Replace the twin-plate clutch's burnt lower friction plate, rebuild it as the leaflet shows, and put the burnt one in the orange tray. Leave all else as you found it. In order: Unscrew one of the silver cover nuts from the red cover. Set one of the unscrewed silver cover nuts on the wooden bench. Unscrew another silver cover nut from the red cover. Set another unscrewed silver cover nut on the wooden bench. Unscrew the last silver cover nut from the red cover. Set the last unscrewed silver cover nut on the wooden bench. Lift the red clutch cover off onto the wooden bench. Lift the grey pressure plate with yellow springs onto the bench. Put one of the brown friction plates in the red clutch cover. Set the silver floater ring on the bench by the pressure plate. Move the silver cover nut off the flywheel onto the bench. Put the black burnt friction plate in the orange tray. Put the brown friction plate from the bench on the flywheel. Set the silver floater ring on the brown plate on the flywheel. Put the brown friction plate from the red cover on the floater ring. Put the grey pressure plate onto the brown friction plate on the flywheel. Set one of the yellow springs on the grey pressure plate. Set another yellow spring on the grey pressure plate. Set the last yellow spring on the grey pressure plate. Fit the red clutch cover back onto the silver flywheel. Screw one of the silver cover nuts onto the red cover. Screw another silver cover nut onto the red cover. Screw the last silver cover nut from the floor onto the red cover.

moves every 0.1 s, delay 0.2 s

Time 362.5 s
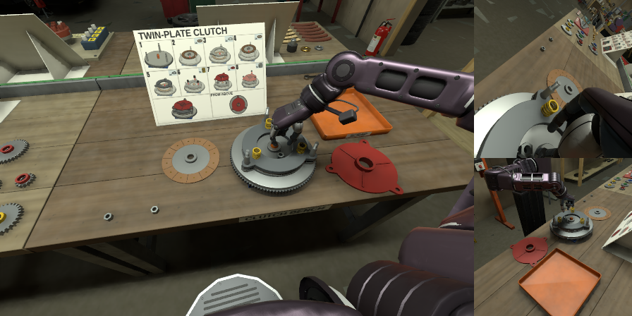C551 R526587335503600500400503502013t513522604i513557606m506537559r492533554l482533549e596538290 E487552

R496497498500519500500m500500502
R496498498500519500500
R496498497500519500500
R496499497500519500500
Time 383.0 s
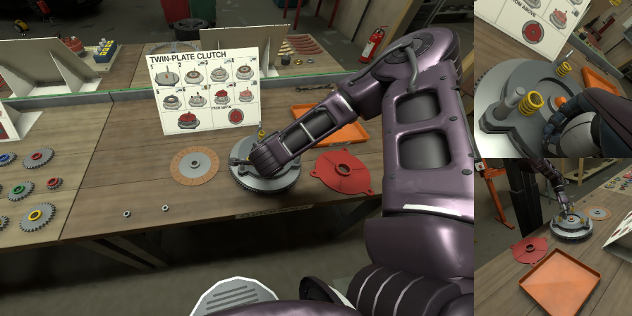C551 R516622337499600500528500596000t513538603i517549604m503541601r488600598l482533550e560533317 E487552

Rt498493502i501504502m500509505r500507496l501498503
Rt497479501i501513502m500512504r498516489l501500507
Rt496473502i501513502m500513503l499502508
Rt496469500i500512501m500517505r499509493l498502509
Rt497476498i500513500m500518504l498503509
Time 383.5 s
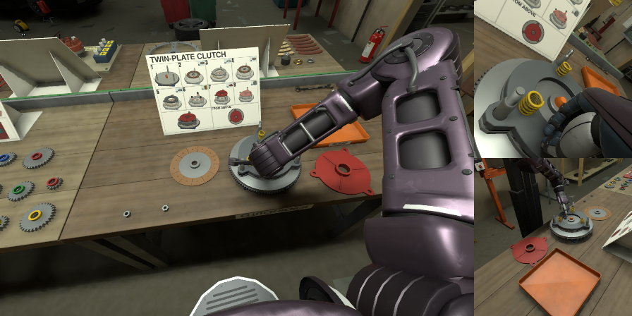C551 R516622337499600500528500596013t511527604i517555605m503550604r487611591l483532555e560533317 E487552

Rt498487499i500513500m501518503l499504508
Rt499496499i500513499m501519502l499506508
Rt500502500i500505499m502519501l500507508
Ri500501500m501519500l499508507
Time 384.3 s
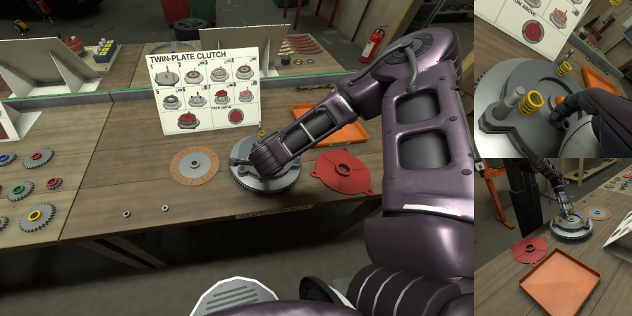C551 R516623337499600500528500596065t507502604i517573605m505587607r486617587l480545574e560533317 E487552

Rm499518491l498512503
R500500499501500503500m500516489l498512502
R501500499505499508500m500515489l498512501e525515493
R502501499507499512500l498513500e535524489
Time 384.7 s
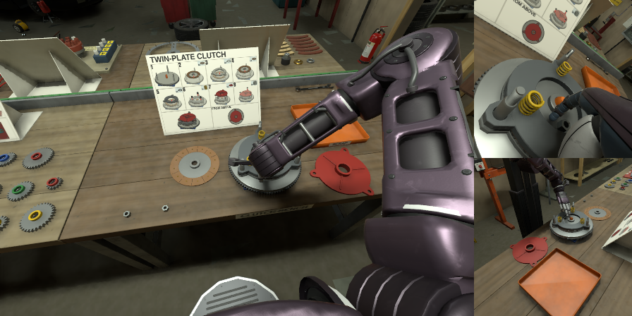C551 R516622337499600500528500596077t507503604i517572605m503611599r486617587l478559580e560533317 E487552

R503500499508499514500l498511500e537527485
R502500500509499514500m500504497l498508500e536526483
R501500500509499513500l499506500e533526482
R501501501508499513500l499505500
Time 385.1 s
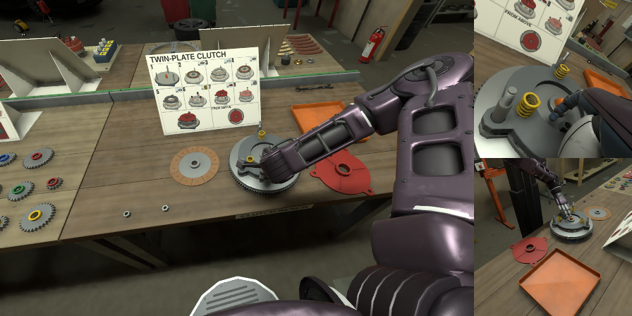C551 R516623337485598508527497596081t507503604i517572605m504626588r486617587l476575581e571541313 E487552

R502501500508499514500l499505500
R502501500509499514500l499505500e527526476
R502501500509499514500l499504500e526528474
R503501500507499510500l499504499e518519480
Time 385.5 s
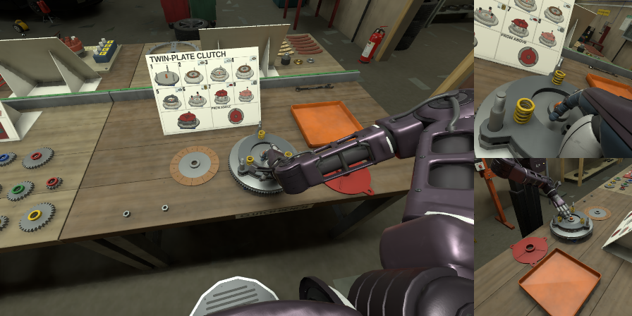C551 R517623338464591520527489596081t507502604i517572605m504629586r486617587l474583582e585553304 E487552

Rl499505499
R499499500501500502500
R498500499l499504499
Rl499504499
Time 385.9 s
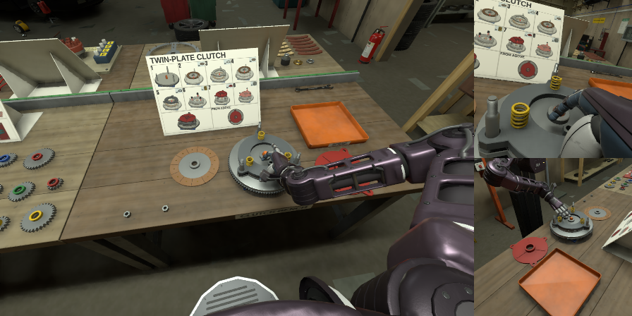C551 R517623339454584527528485595081t507502604i517572605m504629586r486617587l472589581e589558299 E487552

Rl499504499
Rl499504498
Rl499504497
Rl499504497
Rl499503498
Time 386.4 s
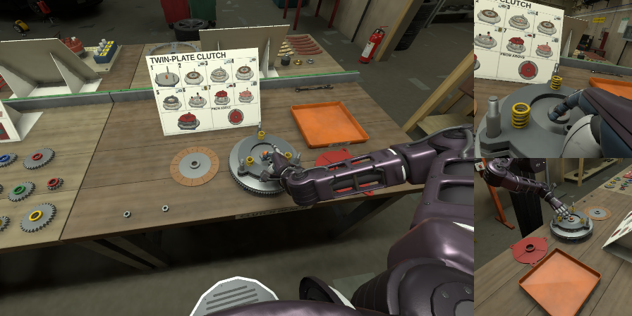C551 R517624339453584527528485595081t507502604i517572605m504629586r486617587l471596578e590559298 E487552

Rl500503498
Rl499503498
Rt500499500
Rt499497500i500496500
Rt500501500
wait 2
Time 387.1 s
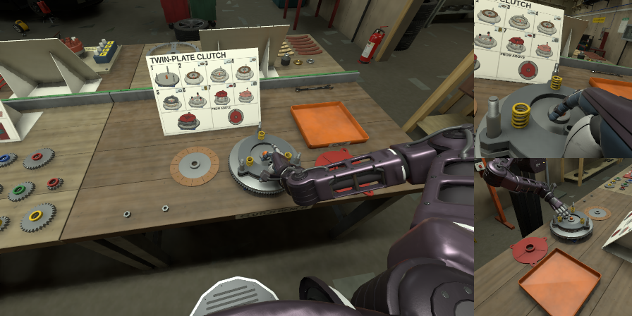C551 R517624339453584527528485595081t507501604i517570605m504629586r486617587l469602574e590559299 E487552

hold
hold
Rt501500500
hold
Rt500500501
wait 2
R499502499t500495499
R499505499499500500500
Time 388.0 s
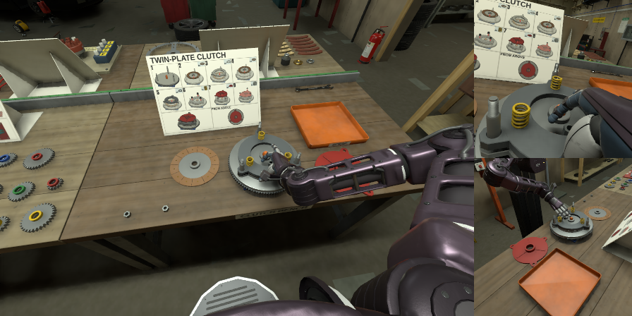C551 R517624339453584527528485595081t508503605i517569605m504629586r486617587l469602574e590559299 E487552

R498507499498500500500t500495499e501507498
R498507499498500501500t500496500e502508496
R499505499t500498500
R500501499500500500500t499499500
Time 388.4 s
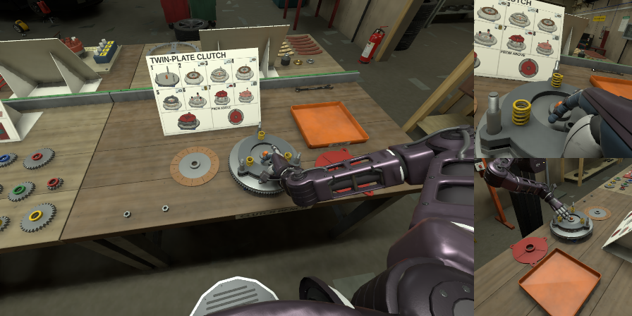C551 R517626338453585525528487595081t508498604i517569605m504629586r486617587l469602574e590561298 E487552

Rt499501500
Rl500500499
Rl500499500
Rt500499500l501500500
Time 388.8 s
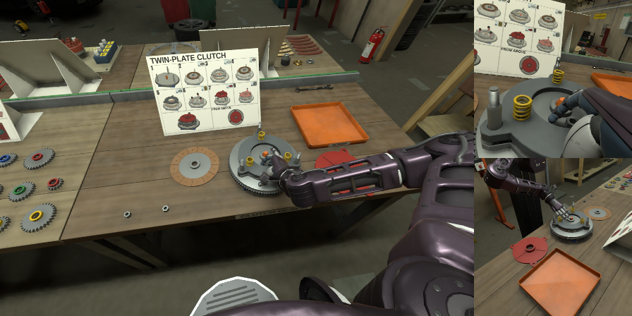C551 R517627338453584525528487595081t507497604i517569605m504629586r486617587l469602574e590561298 E487552

Rt501500500l500501500
Rt500501500
hold
Rt500501500
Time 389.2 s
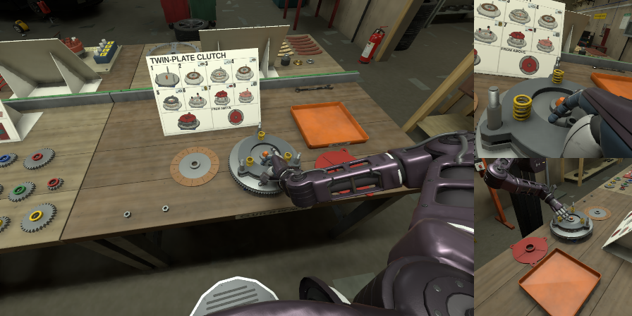C551 R517627338453584525528487595081t507498604i517569605m504629586r486617587l469602574e590561298 E487552

Rt501500500
Rt501499500
Rt501499500
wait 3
R499502499
R499503499e501505498
R499504499l499501499e502507497
R499503499l498502497e502506496
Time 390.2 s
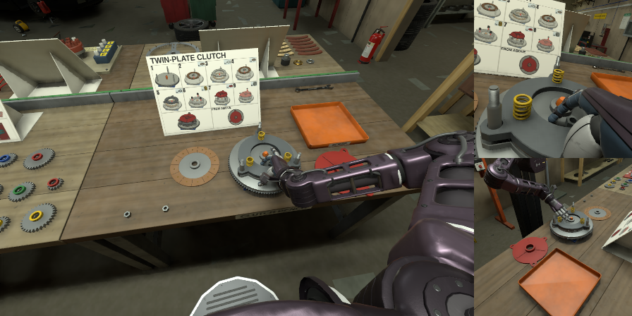C551 R517627338453584525528487595081t508497604i517569605m504629586r486617587l470602573e590562298 E487552

R499503500l496502497e501504497
Rl495502497
hold
hold
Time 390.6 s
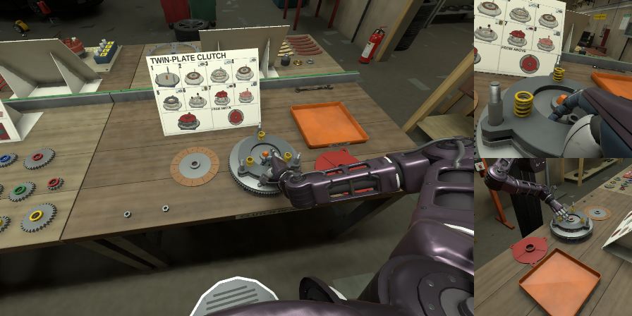C551 R517628338453585526528487595081t508497604i517569605m504629586r486617587l468605569e590564297 E487552

Ri501500501l497500499
hold
R500501500499500499500
R499500500498501496500t501500500
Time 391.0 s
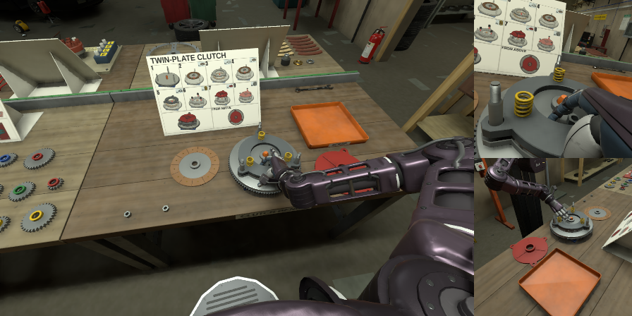C551 R517628338453584525528487595081t508497604i518569606m504629586r486617587l467606569e590564297 E487552

R498500500497501495500i499500500
Ri498500499
Ri497500498l497502497
Ri496500498
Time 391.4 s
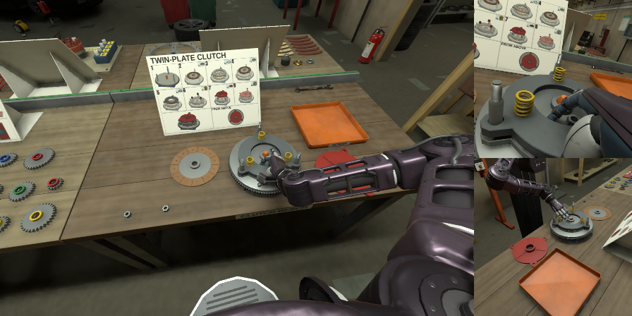C551 R517628338457587524528488595081t509497604i518569606m504629586r486617587l466604570e589563299 E487552

hold
Ri499498500l497501498
Ri501495501l497501498
R501501499500501499500t501499501i503495502l497501498
Rt503499501i504494502
Rt503503501i504494501l496501497
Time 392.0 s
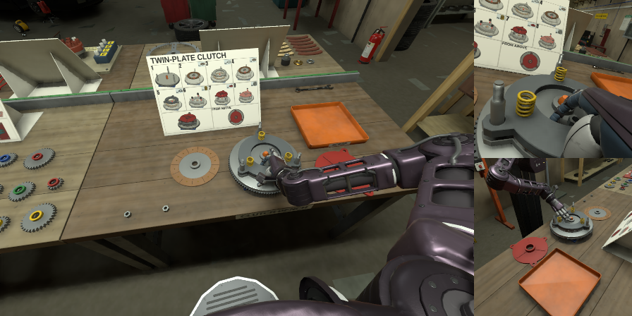C551 R517628338457587524527488595081t509497604i516569605m504629586r486617587l465605569e589563299 E487552

Rt500505501i502497501
Ri499499500
Rt499502500i496502499
Ri496506498
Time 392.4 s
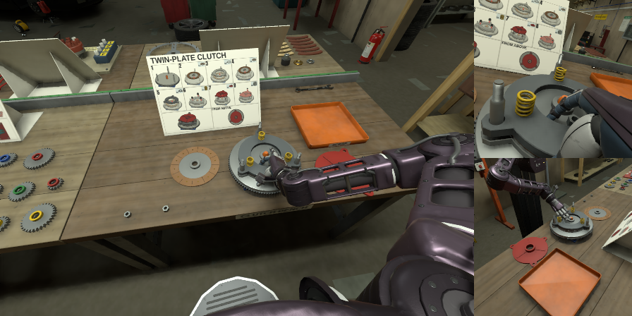C551 R517628338458588524527487595081t511499605i521566606m504629586r486617587l465605569e589563299 E487552

Ri496505498
Rt500499500i495505498
hold
Ri499499501
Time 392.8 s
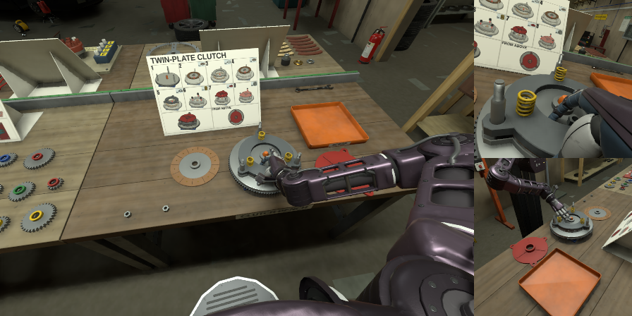C551 R517628338458588524527487595081t511501605i517571604m504629586r486617587l464605570e589563299 E487552

Ri503495502
Ri505495502
Ri504494502
Rt500501500i504493501l502503496
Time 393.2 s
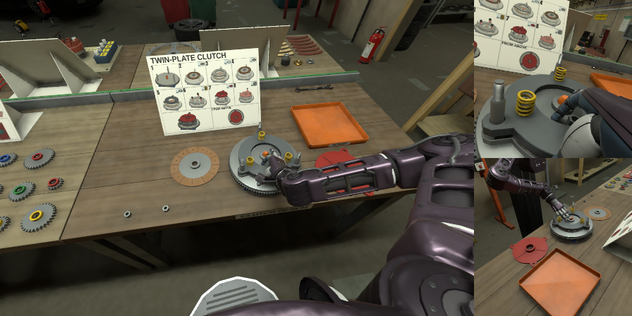C551 R517628338458588524527487595081t511500605i516571605m504629586r486617587l464605570e589563299 E487552

Ri502493501l504504495
Ri499494499l506504495
Ri496500499l505503495
Ri496505499l501501499
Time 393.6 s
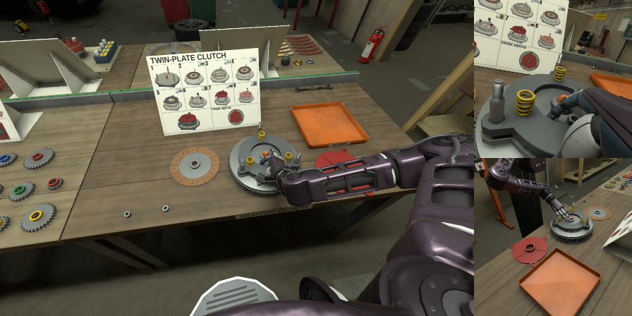C551 R517628338458588524528487595081t511500605i521567607m504629586r486617587l467606568e589563299 E487552

Rt500499500i496506498l498498502
Ri496505498l496498503
Ri495504498l498496505
Ri497500500
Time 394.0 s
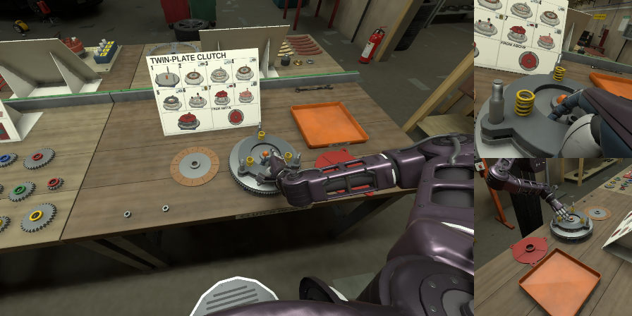C551 R517628338458588524528487595081t511500605i518570605m504629586r486617587l470608566e589563299 E487552

R499500500t500501500i499497502l500497504
Ri503495502l500499501
Ri505495502
Ri504492501
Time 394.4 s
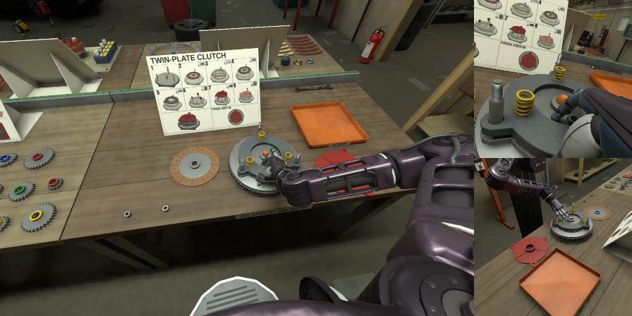C551 R517628338458588524528487595081t511500605i515572605m504629586r486617587l468604571e589563299 E487552

Rt501497500i503495501
Rt500496499i499500499
Rt499506501i498503499
Rt499509501i496503498
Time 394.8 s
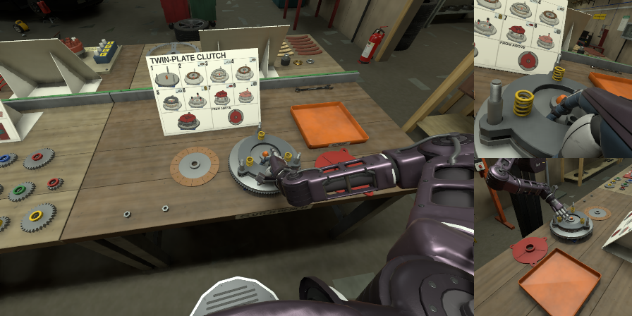C551 R517628338458588524528487595081t511499605i520567607m504629586r486617587l468603571e588563299 E487552

Ri495502498
Ri495500499
Ri497498500
Ri500496501
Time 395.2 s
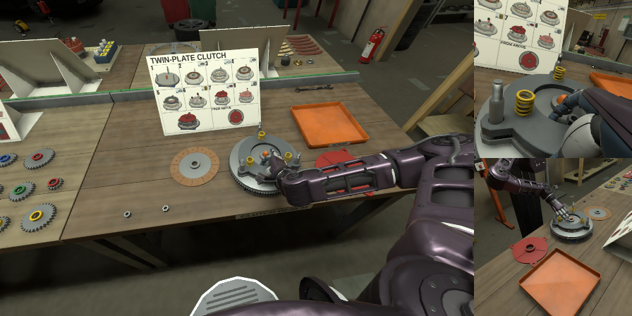C551 R517628338458588524528487595081t510507606i516571604m504629586r486617587l468603571e589563299 E487552

Ri503495502
Rt500499500i504494502
Ri504494501
Ri504494500
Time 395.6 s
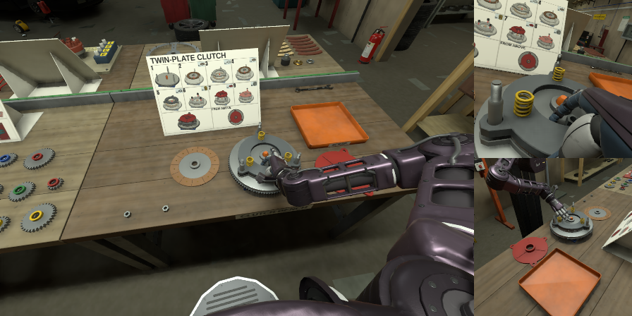C551 R517628338458588524528487595079t510507606i518569606m504629586r486617587l468603571e588563299 E487552

Ri501497499
Ri498502499
R499500499499500500500i496506498
R499499500496500500500i496506498
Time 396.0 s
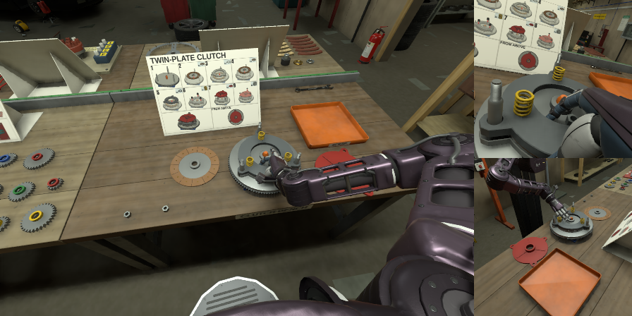C551 R517628338458588524528487595078t510507606i521566606m504629586r486617587l468603571e588563299 E487552

R500498501494500500500i496506498
Ri495503500l499500500
Ri499499501l499500501
Ri502495502l499499502
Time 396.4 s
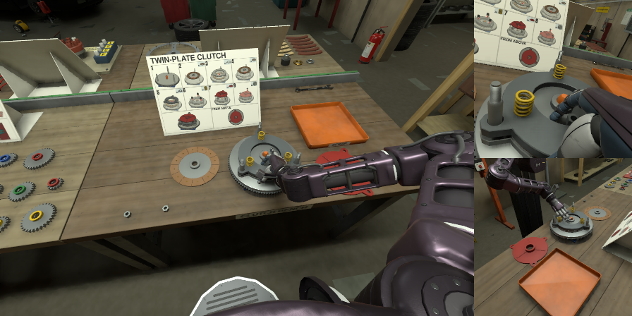C551 R517628338458589519528493596081t510506606i515573604m504629586r486617587l468604571e589562299 E487552

Ri505495502l499499501
Rt501493500i504495502l500500499
R498501499t501493499i501500500l499503496
Rt500502500i499500499l499503496
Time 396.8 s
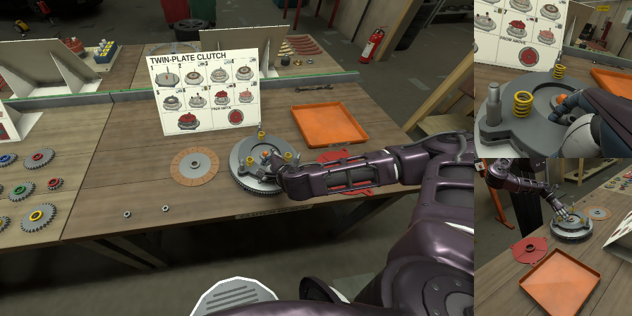C551 R517628338458589519528492596081t510505606i519569606m504629586r486617587l468603572e589562299 E487552

Rt500522501i499501499
Rt501531500l499502497
Rt503530498i499491500l500501499
Rt504530494i500494501
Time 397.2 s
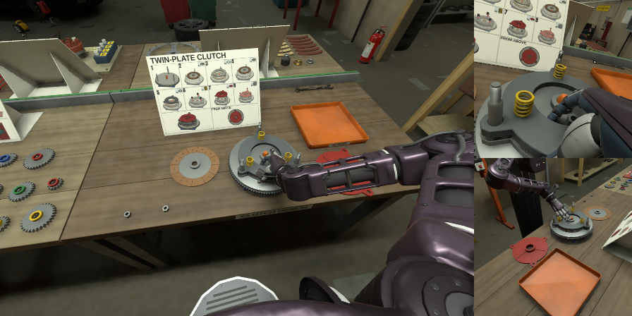C551 R517628338458589519528493596072t511515607i519571605m504629586r486617587l467606568e589562299 E487552

Rt505528494i500496501l500499501
Rt504526494l500499502
Rt502524495i499494501l500498502
Rt503524495i499494500l501498503
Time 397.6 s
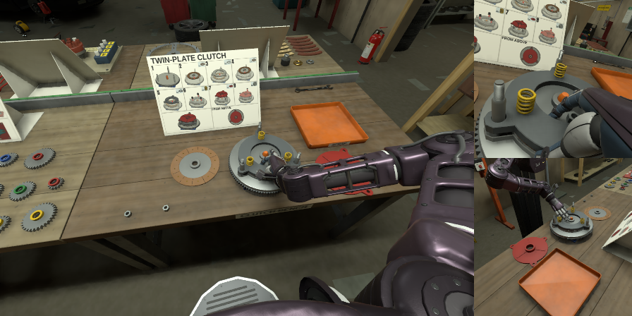C551 R517628338458589519528493596065t511522606i519570606m504629586r486617587l467606569e589562300 E487552

Rt504524495
Rt505524495
Rt505524495l500500499
Rt506523495l499502496
Rl498502496
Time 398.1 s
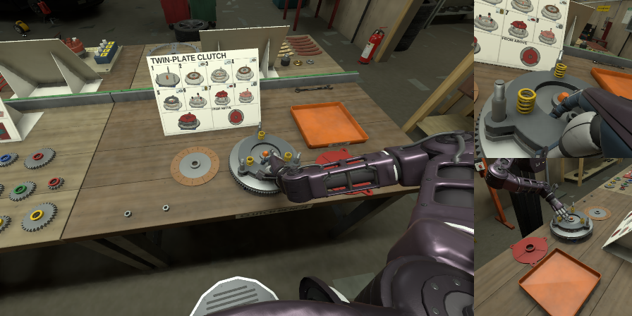C551 R517628338458589519528492596065t512522607i519570606m504629586r486617587l468604571e589562300 E487552

Rt506523495l499500500
Rl500498503
Rl501498504
Rl501498503
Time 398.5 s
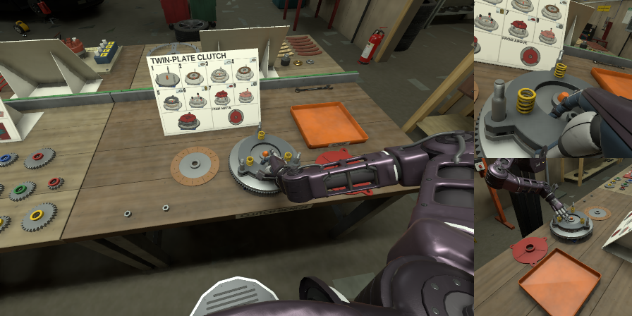C551 R517628338458589519528492596065t512522607i519570606m504629586r486617587l467605568e589562300 E487552

Rt505523495
Rl501500500
Rt510523495l501499500
Rl500500499
R500500505i499495500
R499500504t510523495l498500500
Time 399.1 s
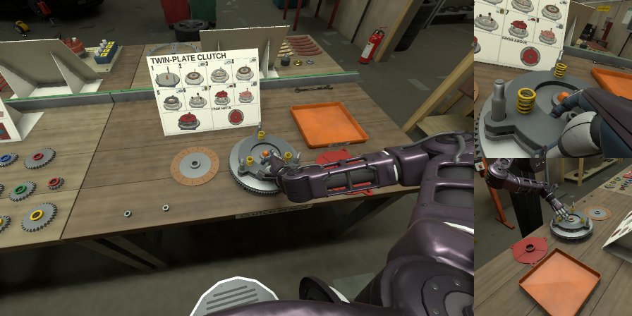C551 R517628338458589519528492596065t513522607i519570606m504629586r486617587l468604571e589562300 E487552

Rl499500501
Rt509522495
Ri499494500
Rl501499502
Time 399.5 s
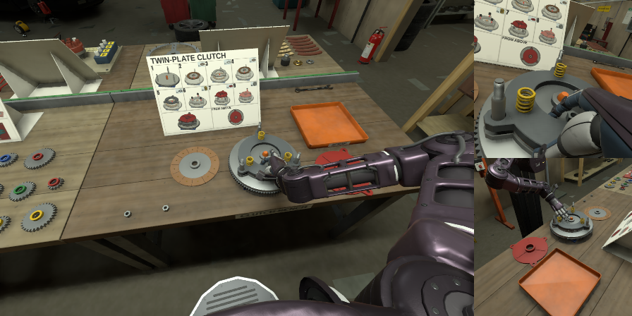C551 R517628337458589519528492596065t514522607i520571606m504629586r486617587l468604571e589562299 E487552

hold
Rt508522495l500501499
Rl498504494
hold
Rt509523495l500499501
Rt509522495
Rt511522495l499497503
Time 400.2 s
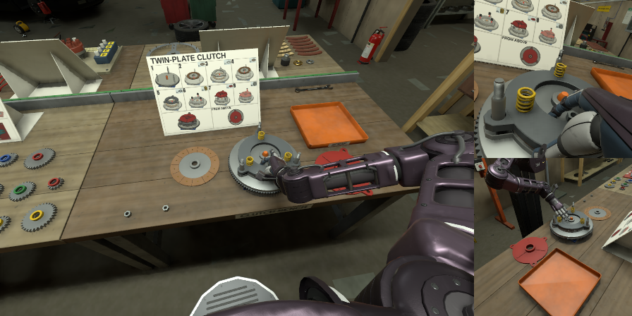C551 R517628337458589519528492596065t514523607i520571606m504629586r486617587l468606568e589562299 E487552

Rt512521495l500498502
R499499504t513521495
R499499502t514521494l501499502
R498499501t515521494
R498498500i498493500l500498503
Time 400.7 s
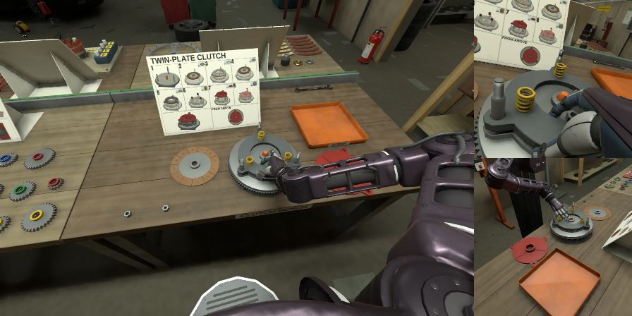C551 R517628337458589519528492596065t516522607i520571606m504629586r486617587l468604571e589562299 E487552

Ri498492500
R498497501499501501500t510520495l498499501
R498496502498501501500t504519496l496503495
R498495502
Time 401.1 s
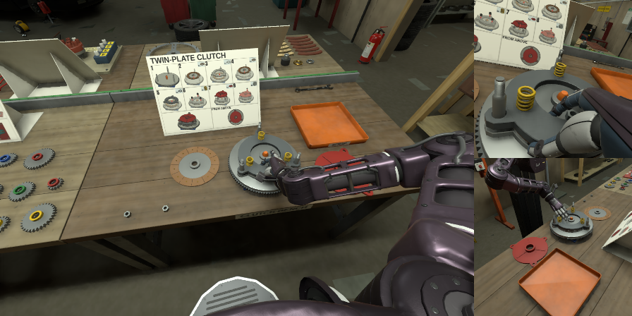C551 R517628336458589519527492596065t522524607i520573606m504629586r486617587l468603572e589562299 E487552

R498494502499501501500t500519496l500501499
R499493502499501501500t499519496l501501499
R499493502499500501500t498519496l502501499
R500493502l501500500
